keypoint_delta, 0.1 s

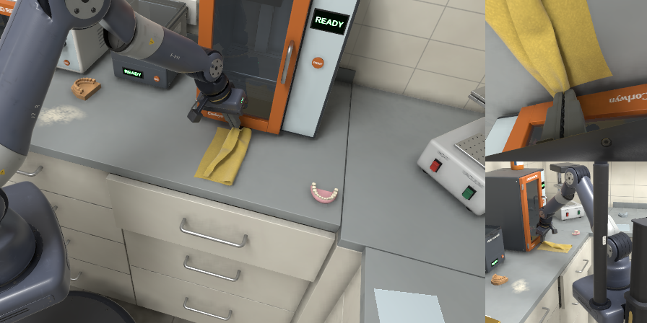R 51 650 787, 39 89 24, -87 27 42, 1. Camera 700, 8 71 70, 99 -11 0

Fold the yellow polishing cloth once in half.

R483509505501496514507496506
